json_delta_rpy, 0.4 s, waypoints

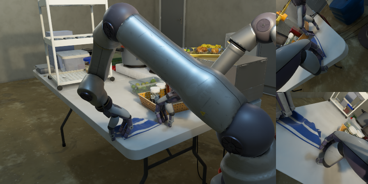R 536 205 18, -4 -2 -100, 91 41 -4, 35, tips 17 26 137, 25 77 138, 6 77 138, -14 77 134. L 468 421 19, 11 10 -99, -41 91 4, 35, tips 16 -26 137, 25 -78 138, 5 -77 137, -14 -77 134. Camera -368 519 481, 93 -20 -32, -22 -98 -3

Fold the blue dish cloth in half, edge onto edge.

{"right": {"position": {"x": -3.2, "y": 4.8, "z": 4.9}, "rotation": {"roll": -0.2, "pitch": 0.2, "yaw": 0.0}, "grip": 0.31, "thumb": {"thumb_x": 0.0, "thumb_y": 0.9, "thumb_z": -0.2}, "index": {"index_x": 0.0, "index_y": -1.0, "index_z": 0.0}, "middle": {"middle_x": 0.0, "middle_y": -1.9, "middle_z": 0.0}, "ring": {"ring_x": 0.2, "ring_y": -0.6, "ring_z": 0.0}}, "left": {"position": {"x": -3.0, "y": 5.4, "z": 4.8}, "rotation": {"roll": 0.3, "pitch": 0.3, "yaw": 0.0}, "grip": 0.23, "thumb": {"thumb_x": -0.2, "thumb_y": -1.0, "thumb_z": -0.9}, "index": {"index_x": -0.1, "index_y": 2.3, "index_z": -0.1}, "middle": {"middle_x": 0.0, "middle_y": 1.9, "middle_z": 0.0}, "ring": {"ring_x": 0.3, "ring_y": 0.6, "ring_z": 0.0}}}
